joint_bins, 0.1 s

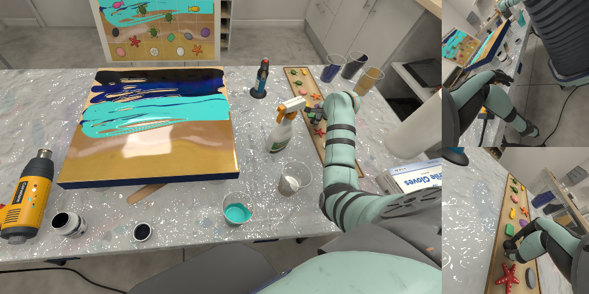R joints 19 23 41 79 26 -79 31, 441 -605 19, 0 0 -100, 70 -72 0, 9, tips 13 24 104, 13 56 105, 5 36 62. L joints -21 68 21 90 139 -99 -53, 270 518 101, -7 -3 -100, -41 91 0, 81, tips 13 16 100, 18 -95 101, 3 -95 102. Torso joints 258. Base. Head -25 50. Camera 117 -32 613, 49 -27 -83, -42 -91 5

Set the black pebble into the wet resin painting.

128 128 128 129 128 127 128 0 128 128 128 128 127 128 128 128 127 128 128 128 128 128 128 128 255 128 128 128 128 128 128 128 128 128 128 128 128 128 128 128
